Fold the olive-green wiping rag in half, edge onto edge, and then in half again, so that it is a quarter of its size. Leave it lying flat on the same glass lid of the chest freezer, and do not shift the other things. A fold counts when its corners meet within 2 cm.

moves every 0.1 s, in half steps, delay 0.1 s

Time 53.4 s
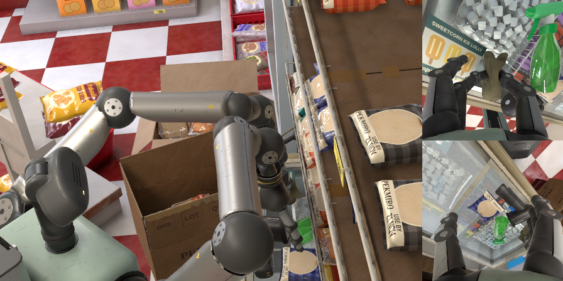C538 R502777524500600500429500570126t500425645i523574647m500574647r477574647e489710450 L512806589521597487541479411008t500514647i523449650m500489644r477452650e417732587

L494520489526512510500i500492499r500492499
L495532493519508508500i500492498r500492498
L497538495511504505500i500492498r500492499
L496532499506502501500i500492497r500492498
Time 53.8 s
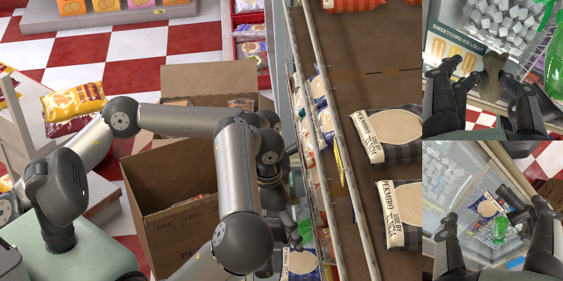C538 R502777524500600500429500570126t500425645i523574647m500574647r477574647e489709450 L512811587513599504534500406008t500514647i523438649m500489645r477442648e422731576

L496524499i500492498r500492498
Li500492498r500492498
Li500492497r500492498
Li500492497r500492497
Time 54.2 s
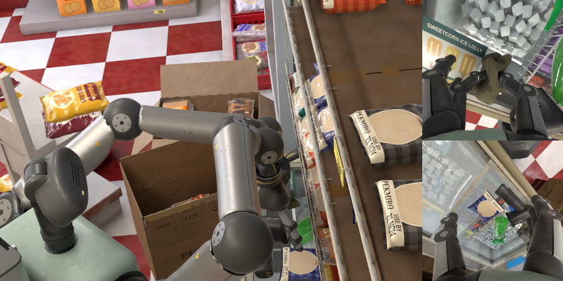C538 R502777524500600500429500570126t500425645i523574647m500574647r477574647e489709450 L511814587513599506533501406008t500514646i523429647m500488644r477434647e423732575

Li500492497r500492497
L496508499t500504498i500499500m500493502r500502501
Li500494498r500496499
Li500494498r500492497
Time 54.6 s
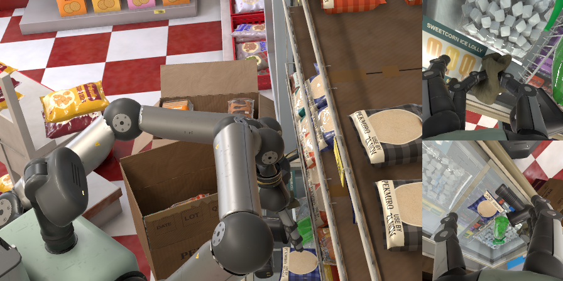C538 R502777524500600500429500570126t500425645i523574647m500574647r477574647e489710450 L511814587513599506533501406011t500514645i523422644m500486645r477427645e423732575

Lt500507500i500494497m500494501r500492497
Lt500509501i500494497m500494501r500492496
Lt500509501i500494497m500494501r500492496
Lt500510501i500496498m500495501r500492496
